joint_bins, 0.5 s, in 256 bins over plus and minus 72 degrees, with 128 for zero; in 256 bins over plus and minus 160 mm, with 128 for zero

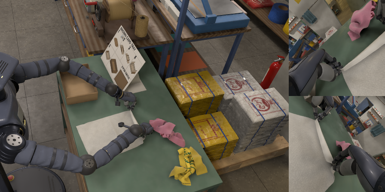R joints 66 21 -62 53 -110 47 159, 745 -121 864, 16 0 -99, 73 67 12, 0, tips 13 41 125, 23 54 126, 6 58 125, -10 43 56, -22 42 51. L joints 81 20 -100 62 49 -43 58, 746 102 864, 15 -1 -99, -98 12 -15, 0, tips 15 -41 123, 25 -50 126, 5 -42 122, -10 -43 56, -22 -41 51. Torso joints 676. Base. Camera 226 -1037 2270, 33 62 -72, 93 -36 11

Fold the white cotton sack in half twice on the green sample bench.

128 127 128 126 129 128 126 0 128 128 128 128 128 128 128 128 128 128 128 128 128 128 128 127 127 128 126 126 128 129 0 128 128 128 128 128 128 128 128 128 128 128 128 128 128 128 128 128 128 128
